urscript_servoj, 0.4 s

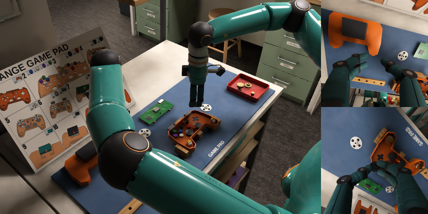R joints 131 59 -91 94 -70 85 111, 531 -124 97, 0 -1 -100, -64 77 -1, 10, tips 0 -13 145, 12 13 146, -12 14 147. L joints 132 51 -97 67 -67 87 -40, 620 145 102, 0 0 -100, 14 -99 0, 27, tips 0 23 146, 12 -21 147, -12 -22 147. Torso joints 380. Base. Camera 147 525 720, 47 -58 -66, -78 -63 0
servoj([2.2921, 1.0352, -1.5904, 1.6427, -1.2287, 1.4864, 1.9407]) # right
rq_move(235) # right
set_thumb([0.000, -0.013, 0.145]) # right
set_index([0.012, 0.013, 0.146]) # right
set_middle([-0.012, 0.014, 0.147]) # right
servoj([2.2982, 0.8832, -1.6883, 1.1727, -1.1654, 1.5164, -0.7033]) # left
rq_move(200) # left
set_thumb([0.000, 0.023, 0.146]) # left
set_index([0.012, -0.021, 0.147]) # left
set_middle([-0.012, -0.022, 0.147]) # left
set_torso([0.380])
set_base([0.000, 0.000, 0.0000])

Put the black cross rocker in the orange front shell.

servoj([2.2633, 1.0272, -1.6332, 1.7340, -1.2593, 1.3946, 2.0338]) # right
rq_move(255) # right
set_thumb([0.000, -0.009, 0.144]) # right
set_index([0.012, 0.010, 0.145]) # right
set_middle([-0.012, 0.011, 0.145]) # right
servoj([2.3150, 0.8834, -1.7230, 1.1742, -1.1424, 1.4979, -0.4160]) # left
set_middle([-0.012, -0.022, 0.146]) # left
set_base([0.000, 0.000, -0.0004])
